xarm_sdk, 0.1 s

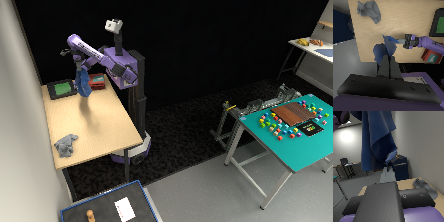R 438 108 1102, 14 97 20, 99 -14 0, 2. L 434 156 1348, 2 -1 -100, -27 -96 0, 8. Base. Camera 761 1651 2219, -47 -60 -65, -83 56 8
right.set_servo_cartesian([438.2, 108.2, 1101.6, -0.1, -78.6, -98.1])
right.set_gripper_position(17)
left.set_servo_cartesian([434.1, 155.7, 1348.4, 180.0, -1.1, -15.4])
left.set_gripper_position(72)
base.move(0.0, 0.0, 0.0)

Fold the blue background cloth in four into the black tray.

right.set_servo_cartesian([434.6, 92.5, 1118.7, 12.3, -89.0, -110.1])
right.set_gripper_position(4)
left.set_servo_cartesian([437.5, 172.4, 1339.3, 179.9, -1.6, -17.9])
left.set_gripper_position(37)
